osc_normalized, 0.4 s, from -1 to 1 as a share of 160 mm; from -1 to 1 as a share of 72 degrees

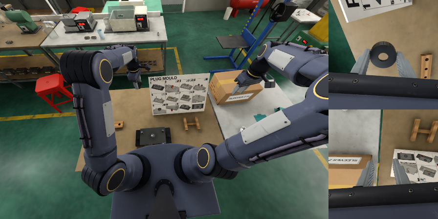R 390 -439 319, 0 0 -100, -17 99 0, 36. L 573 122 233, 0 1 -100, -96 28 0, 50. Base. Camera 45 -6 786, 50 -4 -87, -9 -100 0

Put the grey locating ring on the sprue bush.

[-0.011, -0.001, 0.003, 0.000, -0.002, 0.000, 0.35, -0.010, 0.000, 0.006, 0.000, 0.000, 0.000, 0.26, -0.534, -0.088, 0.000]
